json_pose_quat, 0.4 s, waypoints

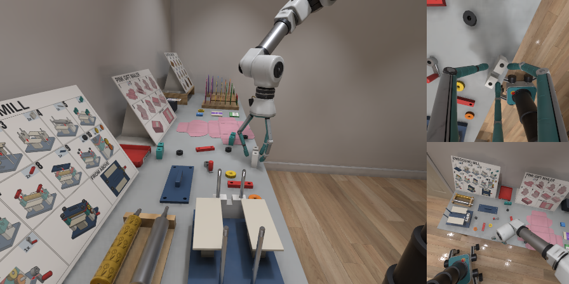R 227 -465 36, 0 0 -100, -85 53 0, 52, tips 0 -33 200, 28 16 199, -28 16 199. Base. Camera 633 127 364, -34 -86 -38, -93 35 5
{"arm": {"position": [0.227, -0.465, 0.036], "rotation": [0.002, -0.485, 0.875, 0.001], "gripper": 0.052, "thumb": [0.000, -0.033, 0.200], "index": [0.028, 0.016, 0.199], "middle": [-0.028, 0.016, 0.199]}, "base": [0.000, 0.000, 0.000]}

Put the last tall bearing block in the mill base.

{"arm": {"gripper": 0.031, "thumb": [0.000, -0.020, 0.200], "index": [0.018, 0.010, 0.199], "middle": [-0.018, 0.010, 0.199]}}
